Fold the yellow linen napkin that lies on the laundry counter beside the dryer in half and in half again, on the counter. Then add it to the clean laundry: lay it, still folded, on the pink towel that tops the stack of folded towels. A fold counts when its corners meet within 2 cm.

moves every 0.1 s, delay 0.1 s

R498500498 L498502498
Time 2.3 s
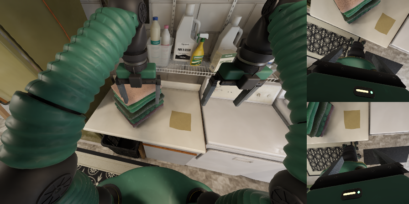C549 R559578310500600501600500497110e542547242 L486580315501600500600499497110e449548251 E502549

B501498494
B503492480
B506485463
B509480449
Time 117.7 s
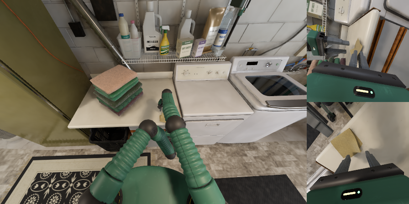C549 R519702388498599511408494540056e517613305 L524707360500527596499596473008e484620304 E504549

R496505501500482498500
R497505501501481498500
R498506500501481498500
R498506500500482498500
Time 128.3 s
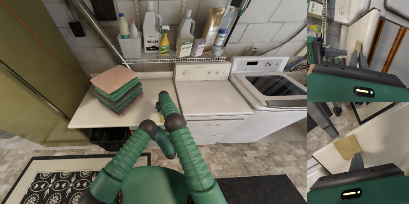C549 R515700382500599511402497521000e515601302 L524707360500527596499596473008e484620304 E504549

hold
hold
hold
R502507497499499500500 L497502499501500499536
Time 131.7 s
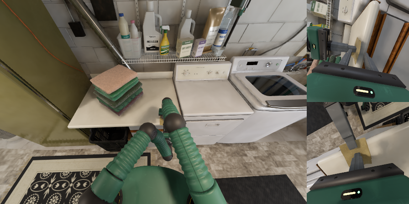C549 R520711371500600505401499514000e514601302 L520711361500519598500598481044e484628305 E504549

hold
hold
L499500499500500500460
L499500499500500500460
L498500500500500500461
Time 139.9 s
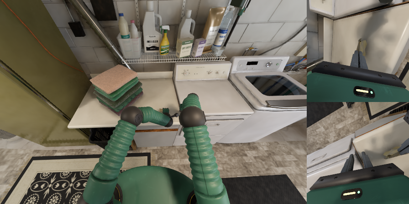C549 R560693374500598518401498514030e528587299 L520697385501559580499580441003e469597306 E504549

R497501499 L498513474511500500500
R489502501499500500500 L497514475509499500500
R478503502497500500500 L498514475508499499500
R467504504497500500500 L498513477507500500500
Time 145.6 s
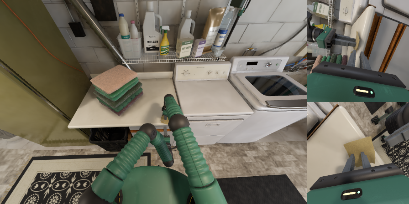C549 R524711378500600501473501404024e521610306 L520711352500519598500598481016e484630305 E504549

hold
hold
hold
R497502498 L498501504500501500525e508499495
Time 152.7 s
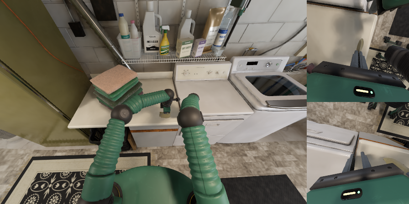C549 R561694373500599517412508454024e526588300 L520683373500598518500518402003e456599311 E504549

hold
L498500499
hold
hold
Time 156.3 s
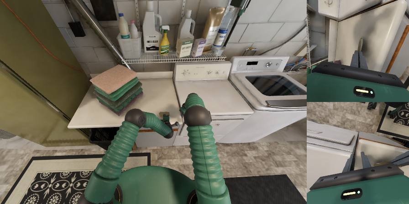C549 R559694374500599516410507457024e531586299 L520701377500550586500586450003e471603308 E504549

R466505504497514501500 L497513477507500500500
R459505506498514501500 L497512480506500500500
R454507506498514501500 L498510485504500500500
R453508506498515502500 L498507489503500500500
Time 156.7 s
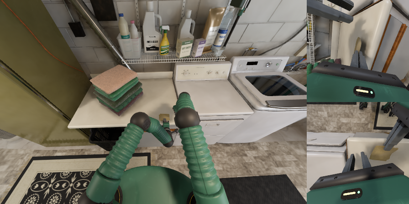C549 R544696376501599513403504476024e521592300 L520706369500543590500590457003e476609307 E504549

R456510504497514502500e494519506
R460510503497514502500e501516507
R467509502498514501500e505513508
R474508502498515501500e508511507 L499500499
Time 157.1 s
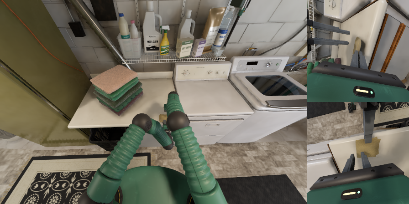C549 R528700378501600508400502497024e516599301 L520707368500542591500591458003e478610307 E504549

R480506501498515502500e509511507
R485504500498513502500e511509508
R491502500499507501500
hold
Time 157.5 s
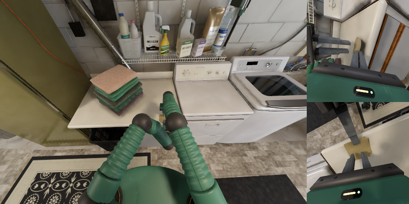C549 R522701378501600505401500514024e516602302 L520707367500542591500591458003e478610306 E504549

R498501500
R499501500500500500500
hold
R499500500500500500540 L498500499500500500509
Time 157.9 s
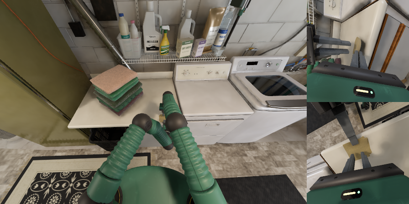C549 R522702378501600505401500514024e516603303 L520707367500542591500591458003e478610307 E504549

R499500502499499500540
R500500504499497501540 L498500499500500500509
R502502505498496501540
R504505506497495500540e517519509
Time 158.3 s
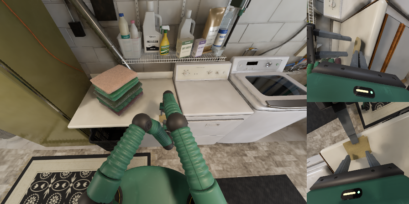C549 R522702380499600503401499511071e518605304 L520707367500543591500591457003e478610307 E504549

R503508506497495500539e514525509
R501510505498496500500
R500512503499497500500
R500513501
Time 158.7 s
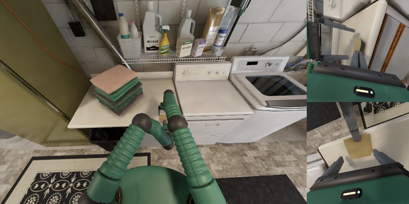C549 R523705382500600500400500505110e520615306 L520707367500543590500590457003e478610306 E504549

R499512500
R499510500
R499507500e507507503
hold
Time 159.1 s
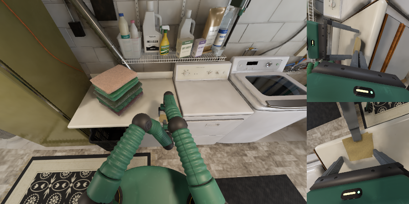C549 R524709382499600500400499504110e520618307 L520707367500543591500591457003e478610306 E504549

R498501500
hold
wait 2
R499502499
hold
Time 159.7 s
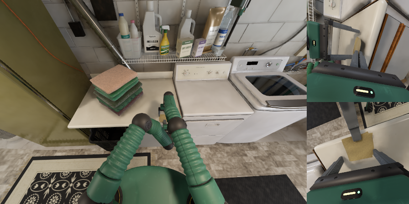C549 R523709382499600500400499504110e520618307 L520707367500543591500591457003e478610307 E504549

R499502500
R499503500
hold
R498503500
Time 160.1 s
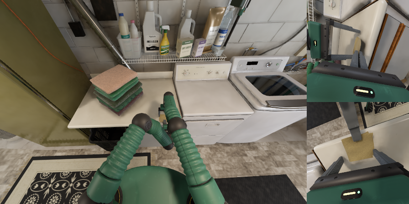C549 R523710382499600500400499504110e520619307 L520707367500543591500591457003e478610307 E504549

R498503500
R499503500
R500503501
R500503502
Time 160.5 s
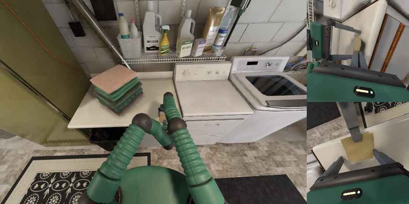C549 R523711382499600500400499504110e521620307 L520707367500542591500591458003e478610307 E504549

R500503504
R501503506
R501503506500500499500
R501503506
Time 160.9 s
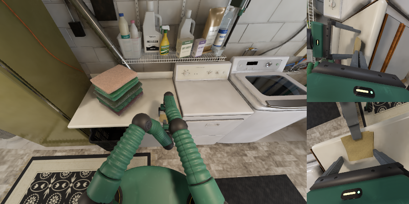C549 R524711384499600500400499504110e524625308 L520707368500542591500591458003e478610307 E504549

R501503505
R501503504
R501503503
hold
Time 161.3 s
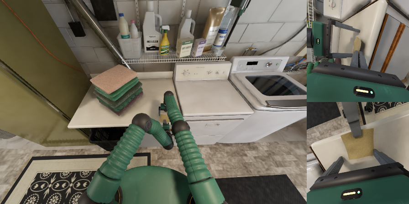C549 R524711386499600500400499504110e528630309 L520707368500542591500591458003e478610307 E504549

hold
L499500499500500500513
hold
R500503501 L499499499501500499500
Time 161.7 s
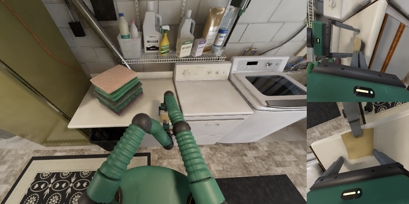C549 R524711386499600500400499504110e529631309 L520707368500543590499590457013e478610307 E504549

hold
L498501498
L498501495501500500500
L498501491502500500500
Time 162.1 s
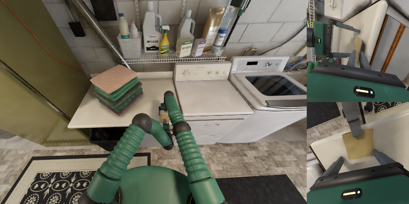C549 R524711386499600500400499504110e529631309 L520706367500542591500591458016e478610307 E504549

L498501486504500500500
L498502481507500500500
L498504479510500500500e522525491
L499507479511500500500e520534492
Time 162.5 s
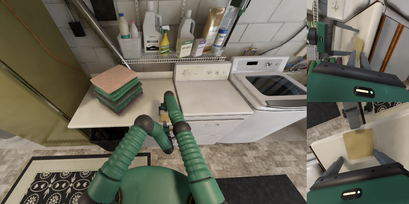C549 R524711386499600500400499504110e529631309 L520707361501535594500594465016e482615305 E504549

R500501501 L499507484512500500500e514538495
R500498500500501498500e499489501 L499507488512500500500e509539493
R500492500e496482501 L498505494e508528493
R498487500e499480499 L497502497503500500500
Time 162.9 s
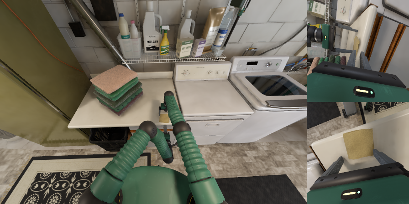C549 R524711386500600500400500505110e526628309 L520710354500520598500598480016e484627304 E504549

R496484495
R494484490
R493486486500500499500
R493489484
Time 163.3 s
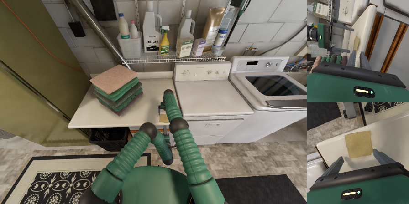C549 R523704383500600500400500505110e519615306 L520710354500519598500598481016e484628304 E504549

R495494489
R497498495
hold
hold
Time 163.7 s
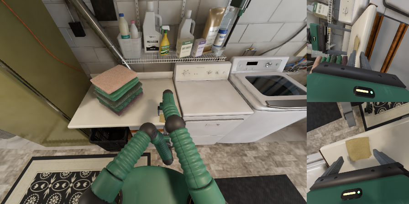C549 R522702380501600500400501505110e516610305 L520710354500519598500598481016e484628305 E504549

hold
hold
Re515495503
hold
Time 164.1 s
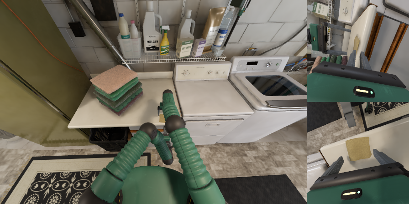C549 R522702380501600500400501505110e517610305 L520710354500519598500598481016e484628304 E504549

R499501500500500500460e516495503 L499501499501500500520
R497504498500499501460e511498504
R496507498500499501460 L499500500
R496510497500499500460 L498500500500499499500
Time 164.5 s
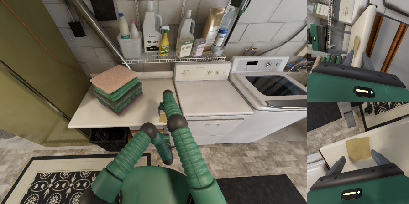C549 R521703379500600500400500504080e518610305 L520710354500519598500598481036e484628304 E504549

R496511498500500500460
R496511498500500500465e503506502 L498500499500500500500
R497511499 L499500499
R498510499
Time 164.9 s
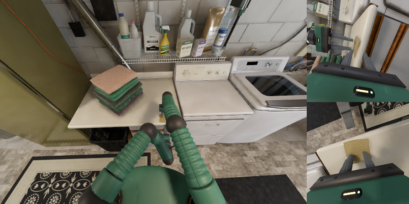C549 R520708378500600500400500503024e516613305 L520710354500519598500598481036e484628304 E504549

R499509500 L499501500
R500508499 L499501501
R499506499 L498502503
R498503497500499500500 L498502505
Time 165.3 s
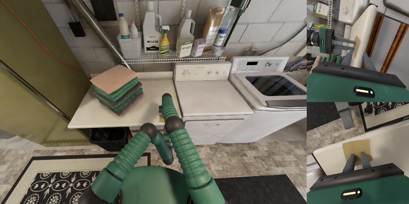C549 R521711378500600500400500504024e516614305 L520710355500519598500598481036e484628304 E504549

R498502494500498500500e508491501 L498502507
R497502491500496500500e508486500 L498502508
R496502488500495500500e506484499 L499501508e508501493
R495502487499495500500e507484498 L499501507e511500495
